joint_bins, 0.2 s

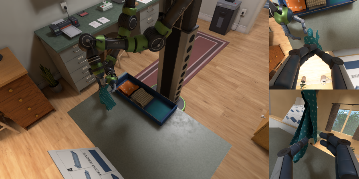R joints -6 11 41 101 -67 -56, 590 19 171, 83 55 11, 50 -81 32, 30, tips 0 -24 145, 12 23 147, -12 23 147. L joints -24 32 76 -43 -110 -94, 617 84 310, 0 0 -100, 23 97 0, 0, tips 0 7 144, 12 -1 145, -12 -4 147. Torso joints 839. Base. Camera 848 657 950, -39 -51 -77, -74 67 -7

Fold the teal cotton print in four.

125 136 118 131 130 125 60 128 128 128 128 128 128 128 128 128 128 128 128 128 128 128 0 128 128 128 128 128 128 128 128 128 128 128 128 128
